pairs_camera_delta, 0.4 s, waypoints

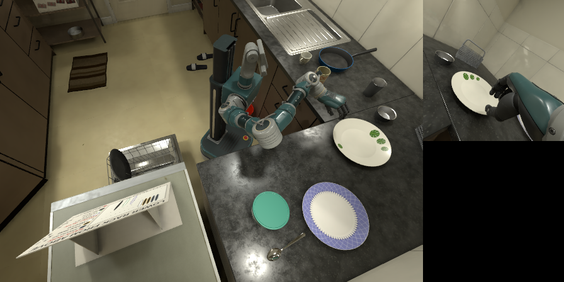R 595 -131 925, 44 65 62, 73 15 -67, 25, tips 16 27 125, 21 67 125, 4 67 125, -13 67 121, -28 70 110. Base. Camera 1729, 1 -48 -88

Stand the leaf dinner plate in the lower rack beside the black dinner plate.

position x=+33 y=+61 z=+82 rotation rx=-4.7 ry=+6.0 rz=-3.2 grip=+1 thumb thumb_x=+0 thumb_y=+0 thumb_z=+0 middle middle_x=+0 middle_y=+0 middle_z=+0 little little_x=+0 little_y=+0 little_z=+0 | base forward=+0 left=+0 turn_left=+0.0
